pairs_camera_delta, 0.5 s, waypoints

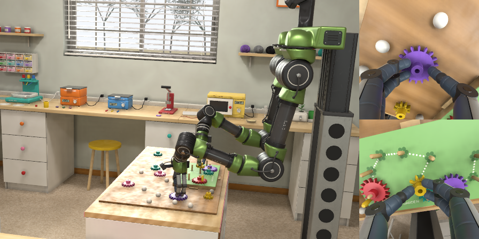R 101 204 1977, -5 98 20, 26 -18 95, 12, tips 0 -16 145, 12 13 146, -12 15 147. L -6 301 1726, -5 98 20, -28 -20 94, 28, tips 0 23 146, 12 -22 147, -12 -22 147. Base. Camera 1434, 4 -98 -20

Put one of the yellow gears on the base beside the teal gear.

R: position x=-1 y=+28 z=+6 rotation rx=+0.0 ry=+0.5 rz=+0.1 grip=-12 thumb thumb_x=+0 thumb_y=+5 thumb_z=-2 index index_x=+0 index_y=-3 index_z=-1 middle middle_x=+0 middle_y=-6 middle_z=-2 | L: grip=+1 thumb thumb_x=+0 thumb_y=+0 thumb_z=+0 index index_x=+0 index_y=+0 index_z=+0 middle middle_x=+0 middle_y=+0 middle_z=+0 | base forward=+0 left=+0 turn_left=+0.0
